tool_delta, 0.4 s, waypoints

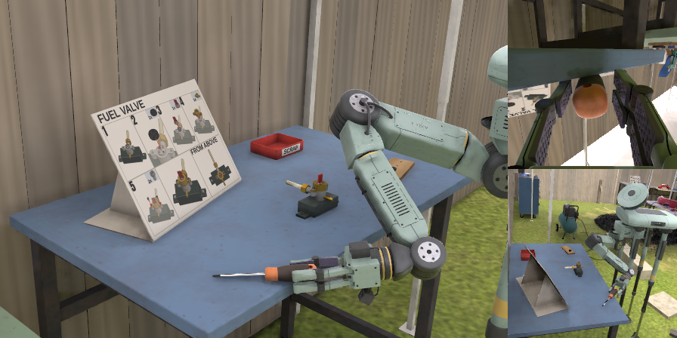R 112 614 1065, -99 15 -3, 3 0 -100, 50. Base. Camera 631, 1 35 94, 100 -3 0

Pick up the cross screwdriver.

R502500501501488500500 B500500500
